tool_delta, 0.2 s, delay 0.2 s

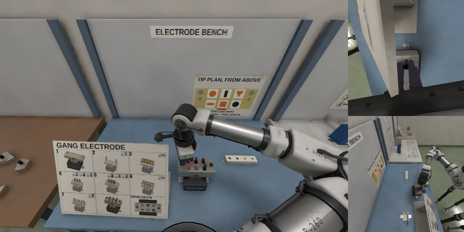R 31 468 298, 0 100 0, -18 0 98, 12. Base. Camera 631, 0 63 78, 100 0 0

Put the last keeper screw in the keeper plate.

R499500509500500500489 B500500500
